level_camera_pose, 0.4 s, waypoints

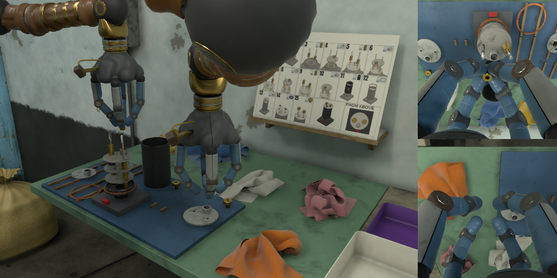R -2 370 728, 0 100 0, -13 0 99, 30, tips 0 -25 179, 24 0 179, -1 25 179, -25 0 179. L -234 277 937, 0 100 1, -99 0 -12, 10, tips 0 14 180, 14 0 179, 0 -15 180, -16 0 179. Base. Camera 540, 0 33 94, 100 0 0
R499593432500600500487500599030t500500500i500500500m500500500r500500500 L441569484500600501401500488010t500500500i500500500m500500500r500500500 B500500500

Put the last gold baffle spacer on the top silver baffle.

Rm500501500 L442570481500600500401500488000t500493496i491500495m500511495r509500495
